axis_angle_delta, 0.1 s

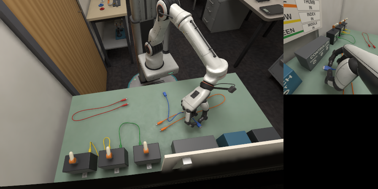R 722 10 43, 49 2 -87, 2 -100 -2, 2, tips 26 49 155, 33 80 157, 9 64 89, -14 61 79, -31 60 72. Base. Camera 927 -282 748, -56 8 -82, 27 96 -9

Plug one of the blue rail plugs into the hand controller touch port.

position: 2.6 -0.3 -0.7; rotation: -0.04 -0.34 -0.94 11.2; gripper: 0.0; thumb: 0.6 1.9 -1.0; index: -0.4 -1.8 -1.1; middle: 0.0 0.0 0.0; ring: -0.1 0.0 0.0; little: 0.1 0.0 0.0
base: 0.0 0.0 0.0
